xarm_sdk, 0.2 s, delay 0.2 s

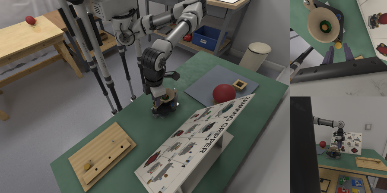R 609 -151 124, 0 1 -100, 93 -37 0, 31. Base. Camera 887 -409 618, -51 38 -77, 67 73 -9
arm.set_servo_cartesian([609.1, -151.0, 124.1, 180.0, -0.4, 68.0])
arm.set_gripper_position(237)
base.move(0.0, 0.0, 0.0)

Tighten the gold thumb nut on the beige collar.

arm.set_servo_cartesian([608.8, -151.1, 103.3, 180.0, -0.4, 74.5])
arm.set_gripper_position(106)
base.move(-0.1, -0.2, 0.0)
